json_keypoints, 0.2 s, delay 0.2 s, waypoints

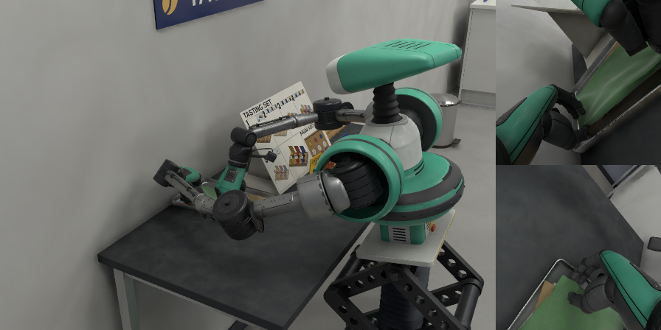R 484 35 860, 9 -28 -96, 3 96 -28, 20, tips 15 29 125, 24 64 125, 6 64 125, -10 40 66, -21 39 59. L 666 27 857, 32 -27 -91, 4 96 -27, 20, tips 15 -29 124, 24 -64 125, 7 -64 125, -10 -40 66, -22 -39 60. Base. Camera -282 1267 1676, 46 -78 -42, -87 -49 -3
{"right": {"points": [473.1, 68.6, 974.9, 483.2, 15.5, 865.9, 484.3, 54.1, 854.6], "thumb": [15.1, 28.9, 124.7], "index": [23.9, 64.0, 125.1], "middle": [6.2, 64.1, 124.9], "ring": [-9.8, 40.0, 65.8], "little": [-21.3, 38.7, 59.3]}, "left": {"points": [627.7, 59.5, 966.6, 666.5, 46.8, 851.9, 664.8, 8.0, 862.8], "thumb": [15.0, -28.8, 124.0], "index": [23.8, -64.1, 125.2], "middle": [6.6, -64.1, 125.2], "ring": [-10.2, -39.9, 66.4], "little": [-21.5, -38.9, 59.6]}, "base": [0.0, 0.0, 0.000]}

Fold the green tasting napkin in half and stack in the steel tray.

{"right": {"points": [470.5, 91.5, 997.7, 480.4, 39.1, 888.3, 481.6, 77.6, 877.3], "thumb": [15.1, 29.0, 124.7], "index": [24.0, 64.9, 124.7], "middle": [6.0, 64.9, 125.0], "ring": [-9.9, 39.9, 64.6], "little": [-21.1, 38.7, 59.3]}, "left": {"points": [624.2, 83.8, 989.2, 662.5, 72.0, 874.3, 661.3, 33.0, 885.0], "thumb": [15.1, -28.8, 123.5], "index": [23.7, -64.0, 125.2], "middle": [6.6, -64.0, 125.3], "ring": [-10.3, -40.0, 65.5], "little": [-21.3, -38.9, 59.6]}, "base": [0.5, -0.1, 0.000]}
